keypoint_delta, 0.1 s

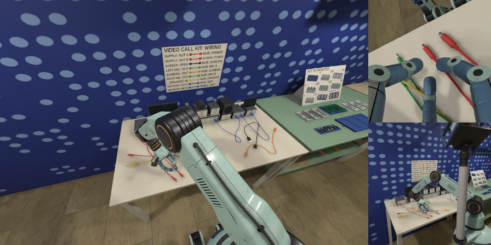R -60 664 326, 56 75 -36, -58 66 47, 21, tips 0 -18 147, 16 9 147, -15 9 147. Base. Head -14 44. Camera 731, 0 69 72, 100 0 0

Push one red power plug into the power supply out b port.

R471507506503483480501494480i500501500m499500500 B500500500
